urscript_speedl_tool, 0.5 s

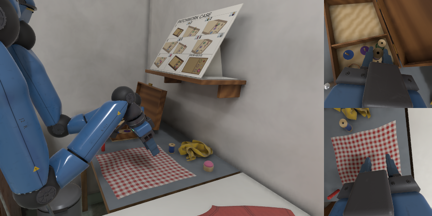R -17 322 670, 44 87 24, 48 0 -88, 44. L -126 336 1044, -3 65 76, 100 0 4, 28. Base. Camera 420, 2 24 97, 100 -6 0

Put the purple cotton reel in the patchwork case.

speedl(in_tool([0.000, 0.000, 0.000, 0.00, 0.00, 0.00]), a=5) # right
rq_move(136) # right
speedl(in_tool([0.021, -0.084, 0.039, -0.10, 0.01, 0.08]), a=5) # left
rq_move(255) # left
set_base([0.000, 0.000, 0.000])
